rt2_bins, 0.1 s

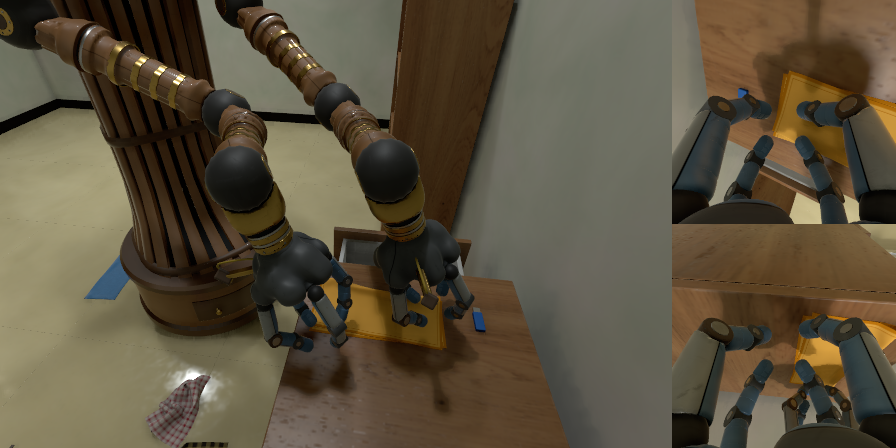R 851 -22 333, 32 21 -92, -7 98 20, 50, tips 0 -35 179, 41 -2 181, 0 35 179, -34 0 179. L 924 161 335, 23 29 -93, 21 -95 -25, 50, tips 0 35 179, 35 0 179, 0 -34 179, -35 0 179. Camera 1134 -210 817, -63 47 -62, 60 80 1

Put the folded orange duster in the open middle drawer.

0 123 136 130 127 132 127 189 128 128 128 128 128 128 128 128 128 128 128 128 127 131 130 127 129 124 189 128 128 128 128 128 128 128 128 128 128 128 128
